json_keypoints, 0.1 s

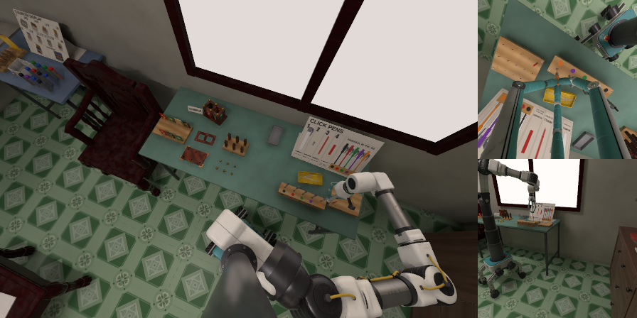R 481 -212 952, 0 0 -100, -29 96 0, 1, tips 0 -6 199, 7 4 199, -5 3 199. Base. Head 39 69. Camera 19 26 2038, 28 23 -93, 63 -78 -1
{"arm": {"points": [481.0, -212.0, 1071.6, 484.0, -221.9, 951.6, 477.8, -201.9, 951.6], "thumb": [0.0, -6.2, 198.7], "index": [7.4, 3.6, 199.3], "middle": [-5.0, 3.5, 199.1]}, "base": [0.0, 0.0, 0.000], "head": [0.683, 1.200]}

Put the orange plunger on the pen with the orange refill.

{"arm": {"points": [481.2, -212.3, 1069.6, 484.1, -221.7, 949.6, 478.2, -202.6, 949.6], "thumb": [0.0, 1.8, 195.9], "index": [-5.5, -3.1, 193.5], "middle": [6.1, -2.6, 194.1]}, "base": [0.0, 0.1, 0.000]}
